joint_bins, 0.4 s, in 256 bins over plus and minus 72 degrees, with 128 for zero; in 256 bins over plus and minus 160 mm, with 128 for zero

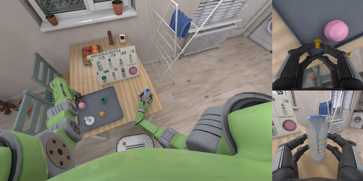R joints -38 -18 30 37 -82 -81 -114, 488 -162 813, 90 -43 -6, -43 -90 0, 50, tips 18 -33 146, 18 33 146, -18 32 146, -18 -33 146. L joints 30 34 12 32 28 -93 -20, 539 464 787, 0 0 -100, -95 30 0, 9, tips 18 11 146, 18 -14 147, -18 -6 145, -18 5 145. Torso joints 785. Base. Camera 98 -8 1614, 48 -7 -87, -14 -99 0

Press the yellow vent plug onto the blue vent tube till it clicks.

128 128 128 128 128 128 128 71 128 128 128 128 128 128 128 128 128 128 128 128 126 108 155 143 141 99 143 0 128 128 128 128 129 128 128 128 128 128 128 128 128 128 128 128
